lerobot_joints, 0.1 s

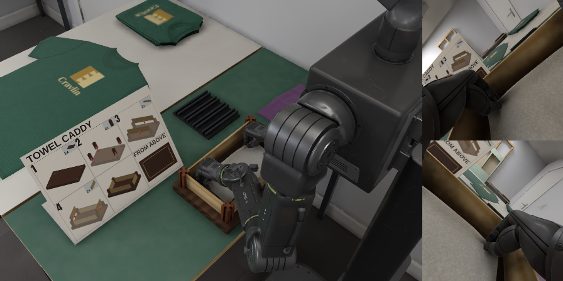R joints -4 21 -42 87 -47 -37 78, 433 -119 55, 34 1 -94, 94 2 34, 1, tips 12 26 105, 15 39 104, 3 40 106, -11 38 102, -24 40 91. L joints -6 10 -38 84 -53 -39 75, 430 71 54, 34 0 -94, -94 -2 -34, 0, tips 12 -27 105, 16 -40 105, 3 -39 106, -11 -38 102, -24 -40 92. Torso joints 945. Base. Camera -144 639 1106, 47 -48 -74, -71 -70 0
{"right_j1.pos": -3.8, "right_j2.pos": 20.6, "right_j3.pos": -41.7, "right_j4.pos": 87.1, "right_j5.pos": -47.3, "right_j6.pos": -36.8, "right_j7.pos": 78.2, "right_grip.pos": 1, "right_thumb_x.pos": 11.7, "right_thumb_y.pos": 25.9, "right_thumb_z.pos": 104.9, "right_index_x.pos": 14.7, "right_index_y.pos": 39.2, "right_index_z.pos": 104.2, "right_middle_x.pos": 2.5, "right_middle_y.pos": 39.5, "right_middle_z.pos": 106.1, "right_ring_x.pos": -10.9, "right_ring_y.pos": 38.3, "right_ring_z.pos": 101.7, "right_little_x.pos": -23.6, "right_little_y.pos": 39.7, "right_little_z.pos": 91.3, "left_j1.pos": -5.6, "left_j2.pos": 10.1, "left_j3.pos": -38.5, "left_j4.pos": 83.9, "left_j5.pos": -53.4, "left_j6.pos": -38.6, "left_j7.pos": 75.4, "left_grip.pos": 0, "left_thumb_x.pos": 12.4, "left_thumb_y.pos": -26.9, "left_thumb_z.pos": 104.7, "left_index_x.pos": 16.1, "left_index_y.pos": -39.9, "left_index_z.pos": 104.6, "left_middle_x.pos": 2.9, "left_middle_y.pos": -39.5, "left_middle_z.pos": 106.0, "left_ring_x.pos": -10.6, "left_ring_y.pos": -38.1, "left_ring_z.pos": 101.7, "left_little_x.pos": -23.6, "left_little_y.pos": -40.2, "left_little_z.pos": 91.8, "t1.pos": 945.2, "forward.pos": 0.0, "left.pos": 0.0, "turn_left.pos": 0.0}

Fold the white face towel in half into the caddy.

{"right_j1.pos": -3.4, "right_j2.pos": 20.3, "right_j3.pos": -41.6, "right_j4.pos": 86.0, "right_j5.pos": -47.6, "right_j6.pos": -36.2, "right_j7.pos": 78.6, "right_grip.pos": 1, "right_thumb_x.pos": 12.8, "right_thumb_y.pos": 28.9, "right_thumb_z.pos": 104.4, "right_index_x.pos": 17.4, "right_index_y.pos": 46.8, "right_index_z.pos": 105.3, "right_middle_x.pos": 2.6, "right_middle_y.pos": 51.2, "right_middle_z.pos": 106.6, "right_ring_x.pos": -11.4, "right_ring_y.pos": 49.0, "right_ring_z.pos": 102.3, "right_little_x.pos": -24.2, "right_little_y.pos": 52.4, "right_little_z.pos": 92.4, "left_j1.pos": -5.2, "left_j2.pos": 9.9, "left_j3.pos": -38.4, "left_j4.pos": 82.9, "left_j5.pos": -53.6, "left_j6.pos": -38.2, "left_j7.pos": 75.8, "left_grip.pos": 3, "left_thumb_x.pos": 12.9, "left_thumb_y.pos": -29.0, "left_thumb_z.pos": 103.7, "left_index_x.pos": 17.7, "left_index_y.pos": -49.0, "left_index_z.pos": 105.2, "left_middle_x.pos": 3.0, "left_middle_y.pos": -50.1, "left_middle_z.pos": 105.5, "left_ring_x.pos": -10.6, "left_ring_y.pos": -49.3, "left_ring_z.pos": 102.2, "left_little_x.pos": -23.6, "left_little_y.pos": -50.4, "left_little_z.pos": 91.8, "t1.pos": 945.1, "forward.pos": 0.0, "left.pos": 0.1, "turn_left.pos": 0.0}
